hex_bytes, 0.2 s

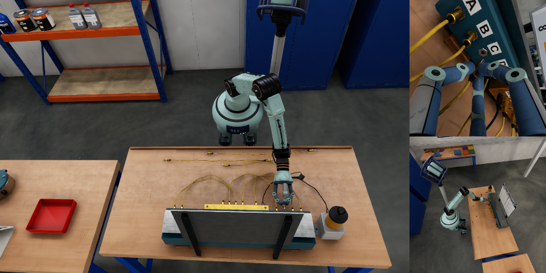R 258 1243 570, -8 36 -93, -88 -47 -10, 8, tips 0 -13 146, 7 5 144, -12 8 147. Base. Camera 1310, -8 78 62, 100 10 0

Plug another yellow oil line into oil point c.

809803869800800800FFF8007E88127FF7EF7FB7EE825813800800800
